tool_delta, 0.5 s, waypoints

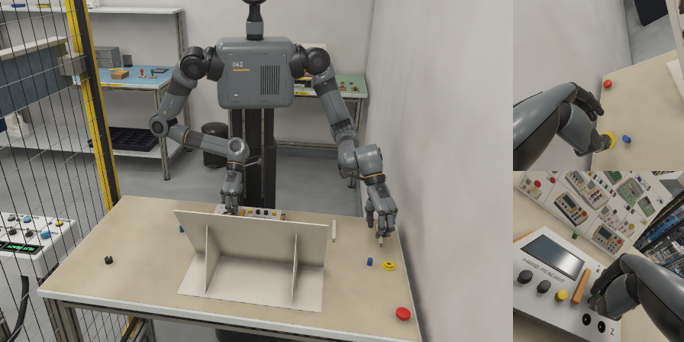R -82 802 1274, 0 100 0, -27 0 -96, 6, tips 17 34 123, 24 55 125, 6 58 124, -14 43 56. L 364 724 1029, 0 100 0, -34 0 94, 35, tips 17 -21 123, 26 -72 125, 6 -72 125, -13 -40 66. Camera 863, 0 45 89, 100 0 0

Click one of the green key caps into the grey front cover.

R500499501500500500494t503522491i499489496m500490494r500500500 L500500500500500500499t500500500i500500500m500501500r500500500
